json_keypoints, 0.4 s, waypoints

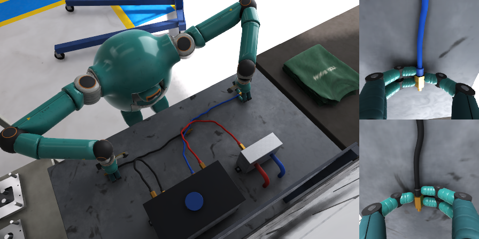R 376 -308 1, -8 -12 -99, 100 2 -9, 12, tips 0 -17 129, 12 11 130, -12 14 130. L 346 404 1, -8 13 -99, -99 8 9, 11, tips 0 16 129, 12 -12 130, -12 -13 130. Base. Camera 848 -188 998, -47 22 -86, 51 86 -5
{"right": {"points": [386.1, -293.6, 120.0, 359.9, -308.2, 2.6, 392.3, -307.6, -0.2], "thumb": [0.0, -17.3, 128.9], "index": [11.5, 10.7, 129.9], "middle": [-11.5, 13.9, 130.1]}, "left": {"points": [355.2, 389.3, 120.0, 330.4, 405.6, 2.7, 361.5, 403.2, 0.0], "thumb": [0.0, 15.9, 129.2], "index": [11.5, -11.9, 129.8], "middle": [-11.5, -13.0, 130.2]}, "base": [0.0, 0.0, 0.000]}

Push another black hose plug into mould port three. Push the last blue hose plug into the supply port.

{"right": {"points": [386.3, -293.5, 119.8, 366.3, -308.1, 1.9, 386.3, -307.7, 0.2], "thumb": [0.0, 0.0, 119.5], "index": [11.5, -3.5, 122.7], "middle": [-11.5, -0.8, 122.8]}, "left": {"points": [355.7, 387.7, 133.9, 336.7, 403.9, 16.1, 356.6, 402.1, 14.4], "thumb": [0.0, -0.4, 118.4], "index": [11.5, 0.6, 122.8], "middle": [-11.5, 1.5, 122.2]}}
